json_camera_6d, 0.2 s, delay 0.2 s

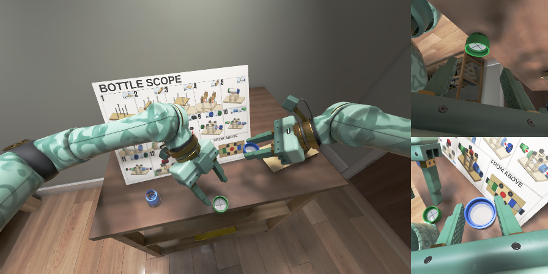R 125 31 429, -74 27 62, 28 -71 65, 42. L 23 133 398, 50 79 36, 60 -62 50, 64. Base. Head 3 48. Camera 1220, 0 -67 -74
{"right": {"position": [0.125, 0.031, 0.429], "rotation": [-0.616, -0.648, -0.447, 0.278, -0.710, 0.646], "gripper": 0.042}, "left": {"position": [0.023, 0.133, 0.398], "rotation": [-0.619, 0.034, 0.784, 0.604, -0.618, 0.503], "gripper": 0.064}, "base": [0.000, 0.000, 0.000], "head": [0.052, 0.833]}

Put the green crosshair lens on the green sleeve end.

{"right": {"position": [0.125, 0.031, 0.430], "rotation": [-0.616, -0.648, -0.448, 0.278, -0.711, 0.646], "gripper": 0.039}, "left": {"position": [0.021, 0.143, 0.403], "rotation": [-0.637, 0.070, 0.767, 0.583, -0.608, 0.540], "gripper": 0.064}, "base": [0.000, 0.000, 0.000], "head": [0.052, 0.833]}
